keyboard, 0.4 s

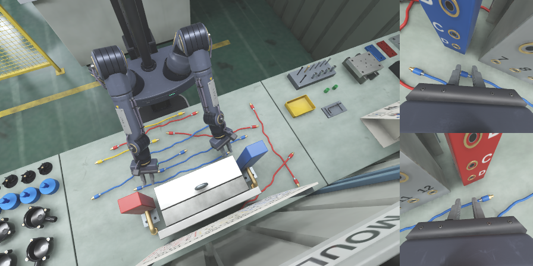R -226 949 150, 5 83 -56, -100 1 -6, 26. L 145 953 294, 35 83 -43, -74 -3 -67, 26. Base. Camera 1019, 1 92 38, 100 -1 0

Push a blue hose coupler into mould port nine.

R> a10 r11 s3 i1 e16 l1 L> a2 r11 w1 k1 q16 j2
